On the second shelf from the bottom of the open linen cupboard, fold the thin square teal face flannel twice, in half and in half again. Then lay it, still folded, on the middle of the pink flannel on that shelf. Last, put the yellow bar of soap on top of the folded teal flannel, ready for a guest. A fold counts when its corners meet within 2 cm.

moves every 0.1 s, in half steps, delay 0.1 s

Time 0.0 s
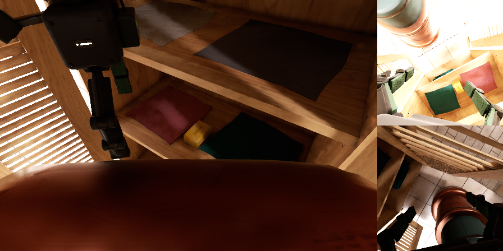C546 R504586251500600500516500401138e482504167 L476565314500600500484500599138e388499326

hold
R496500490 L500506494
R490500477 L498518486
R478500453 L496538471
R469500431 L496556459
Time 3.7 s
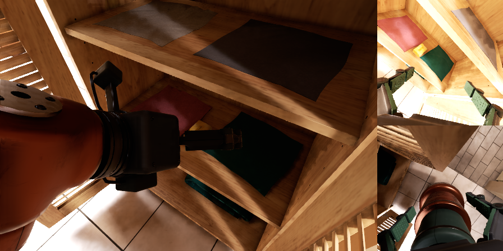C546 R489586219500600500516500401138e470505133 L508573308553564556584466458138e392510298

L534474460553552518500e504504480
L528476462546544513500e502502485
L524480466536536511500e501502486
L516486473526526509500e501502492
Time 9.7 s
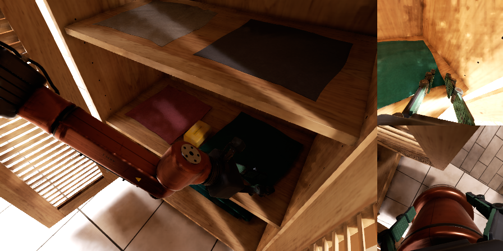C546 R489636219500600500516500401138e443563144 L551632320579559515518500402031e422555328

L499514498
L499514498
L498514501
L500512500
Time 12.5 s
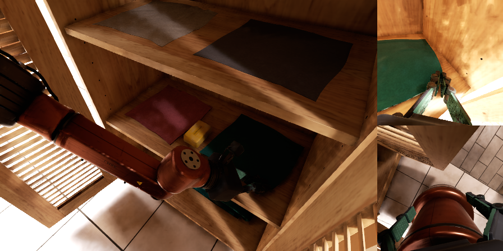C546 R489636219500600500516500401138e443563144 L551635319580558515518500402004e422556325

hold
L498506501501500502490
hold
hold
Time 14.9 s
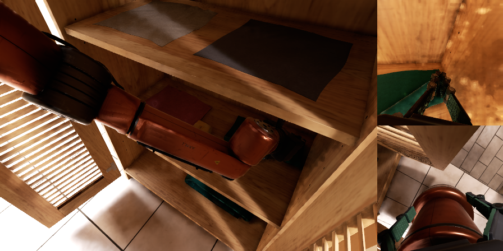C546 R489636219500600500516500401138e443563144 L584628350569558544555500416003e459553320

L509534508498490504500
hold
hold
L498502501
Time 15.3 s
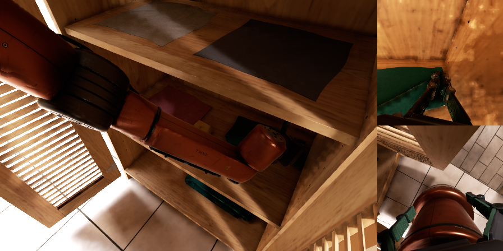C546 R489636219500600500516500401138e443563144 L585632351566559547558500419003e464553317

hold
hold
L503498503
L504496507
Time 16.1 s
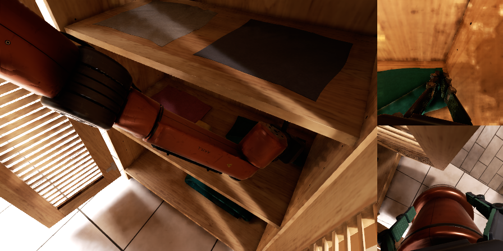C546 R489636219500600500516500401138e443563144 L586632353566559547558500419016e466552317

hold
hold
hold
hold
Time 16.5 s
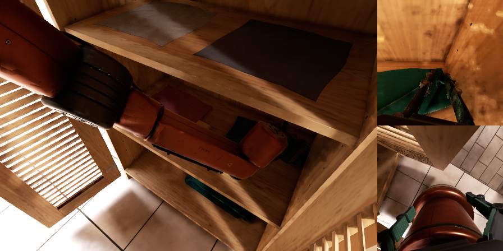C546 R489636219500600500516500401138e443563144 L586632353566559547558500419028e466552317

hold
L497490497
L491480492
L475466487
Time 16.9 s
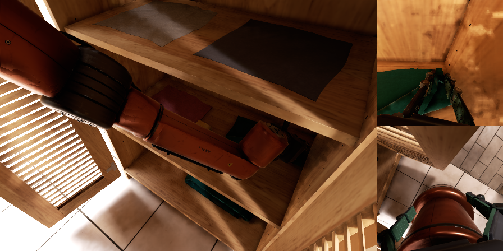C546 R489636219500600500516500401138e443563144 L586630353566559547558500419028e464552318

L459462480500498500504
L437468470500494497500
L415482463503490495500e409528489
L399492458505488496500e399530479
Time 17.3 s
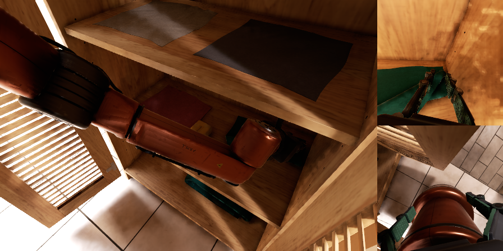C546 R489636219500600500516500401138e443563144 L573625347565558549561500421032e450556320

L392496456506488495500
L392498456506488495500
L390500456505488493500
L391498454505488493500
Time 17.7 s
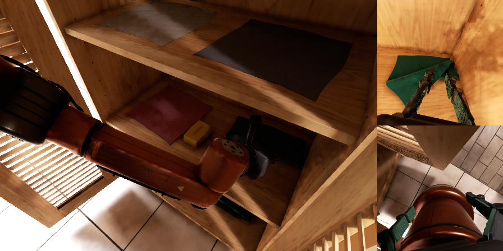C546 R489636219500600500516500401138e443563144 L552624338562555556567500425032e432560315

L391500454506488495500
L391500454506488495500
L391500454505488496500
L392500456505488496500
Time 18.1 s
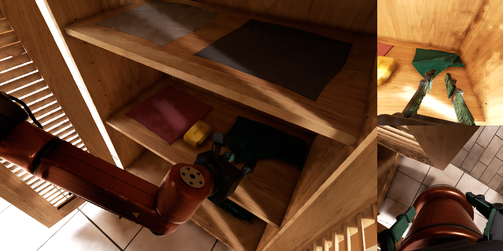C546 R489636219500600500516500401138e443563144 L535624331560552561571500430032e415561310

L398500456505488496500
L417500463503490495500
L439498473503492495500
L467500486
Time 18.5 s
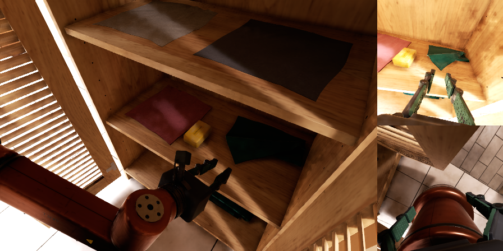C546 R489636219500600500516500401138e443563144 L518624324557549566576499435032e403560304

hold
hold
L500500500
hold
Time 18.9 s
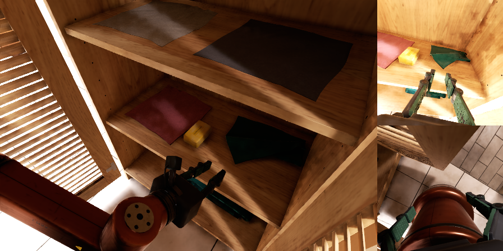C546 R489636219500600500516500401138e443563144 L517624324557548566576499435032e402560304

hold
L514502509498496501504
L530504522495492504500
L554508541492488507500
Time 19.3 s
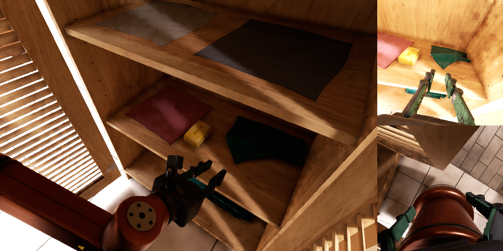C546 R489636219500600500516500401138e443563144 L521624326555550567578499437036e404561303

L570512556491484508500
L579516564491482508500
L577522561491482508500
L560530551492488507500
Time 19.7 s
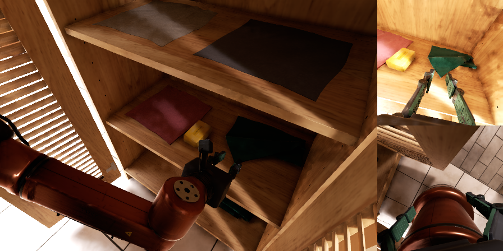C546 R489636219500600500516500401138e443563144 L533627336546556569584500445036e421563303

L541536541494492505500
L521538527
L512532516497500503500
L505522506
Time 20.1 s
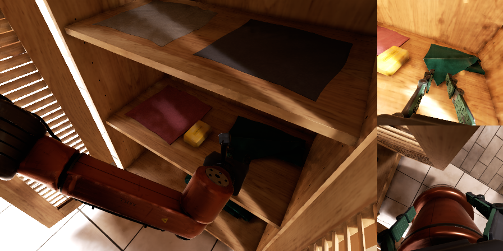C546 R489636219500600500516500401138e443563144 L539634342542559570586501448036e430563304

L501514502
hold
hold
hold
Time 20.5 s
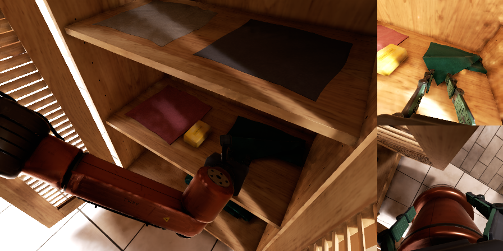C546 R489636219500600500516500401138e443563144 L539635342542559569585501448036e431563304

L500506500497500500490
L500506500497500500490
L498506501498500501490
L497506500500500500490
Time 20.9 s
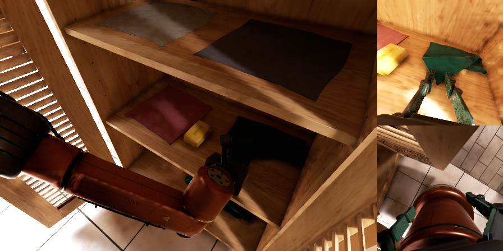C546 R489636219500600500516500401138e443563144 L539635342542559569585500448025e431563304

L497506500500500500490
L497506500498500501490
L497504500498500501492
L497504500498500501494
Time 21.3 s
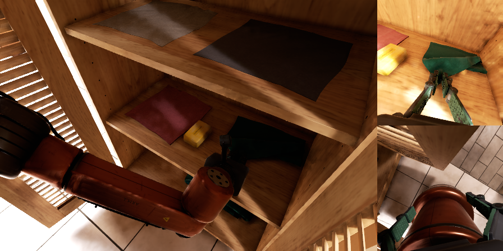C546 R489636219500600500516500401138e443563144 L539635342542559569585500448005e431563304

hold
hold
L500504500
hold
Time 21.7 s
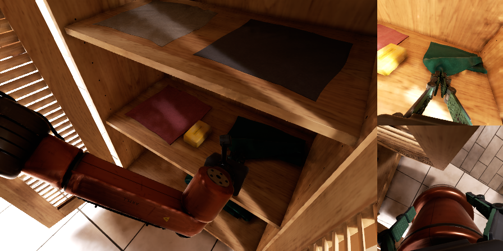C546 R489636219500600500516500401138e443563144 L539635342542559569585500448005e431563304

L499504498500500500490
hold
hold
hold
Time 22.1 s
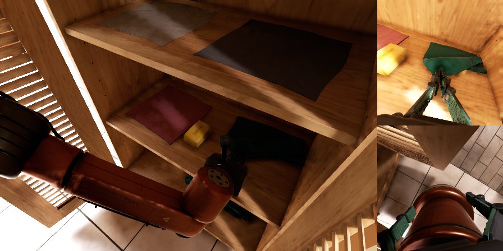C546 R489636219500600500516500401138e443563144 L539635342542558569585500448004e431563304

hold
hold
L498496501
L498484504498502501500
